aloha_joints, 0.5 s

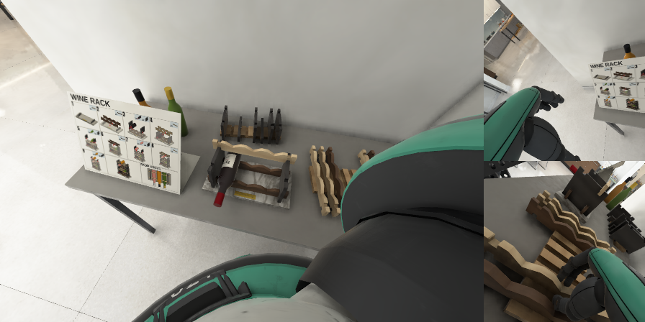R joints -16 61 26 32 104 -94 -129, 157 -666 37, 3 5 -100, 53 85 6, 20, tips 15 30 124, 24 64 125, 6 64 125, -10 40 66, -21 39 59. L joints 74 54 -19 99 62 -112 20, 484 355 517, 0 0 -100, -100 0 0, 96, tips 15 12 123, 21 -106 124, 4 -106 125, -13 -107 122, -28 -104 102. Torso joints 316. Base. Head -27 50. Camera 93 -35 604, 53 -29 -80, -45 -89 3
[1.285, 0.937, -0.329, 1.725, 1.075, -1.955, 0.345, 1.00, 0.015, 0.012, 0.123, 0.021, -0.106, 0.124, 0.004, -0.106, 0.125, -0.013, -0.107, 0.122, -0.028, -0.104, 0.102, -0.281, 1.073, 0.453, 0.563, 1.821, -1.646, -2.244, 0.20, 0.015, 0.030, 0.124, 0.024, 0.064, 0.125, 0.006, 0.064, 0.125, -0.010, 0.040, 0.066, -0.021, 0.039, 0.059, 0.316, 0.000, 0.000, 0.000, -0.470, 0.873]

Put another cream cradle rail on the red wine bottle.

[1.285, 0.937, -0.329, 1.725, 1.075, -1.955, 0.345, 1.00, 0.015, 0.012, 0.123, 0.021, -0.106, 0.124, 0.004, -0.106, 0.125, -0.013, -0.107, 0.122, -0.028, -0.104, 0.102, -0.267, 1.072, 0.443, 0.553, 1.816, -1.644, -2.249, 0.11, 0.015, 0.035, 0.124, 0.024, 0.059, 0.125, 0.006, 0.059, 0.125, -0.010, 0.040, 0.066, -0.021, 0.039, 0.059, 0.316, 0.000, 0.000, 0.000, -0.468, 0.872]
